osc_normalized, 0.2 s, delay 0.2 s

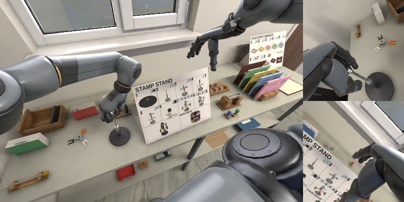R 420 -436 377, 0 0 -100, 100 0 0, 96, tips 17 -13 122, 29 106 124, 6 107 125, -18 107 121. L 500 -65 181, 0 0 -100, 22 -98 0, 27, tips 17 -25 123, 25 -68 124, 6 -68 125, -13 -40 67. Base. Camera 120 -41 620, 61 -34 -72, -49 -87 0

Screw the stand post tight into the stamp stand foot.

[0.000, 0.000, 0.000, 0.000, 0.000, 0.000, -1.00, 0.000, 0.000, 0.000, 0.000, 0.000, 0.000, 0.000, 0.000, 0.000, 0.000, 0.000, 0.000, 0.009, 0.010, 0.000, 0.001, 0.001, 0.537, 0.45, 0.000, 0.000, 0.000, 0.000, 0.000, 0.000, 0.000, 0.000, 0.000, 0.000, 0.000, 0.000, 0.000, 0.000, 0.000]
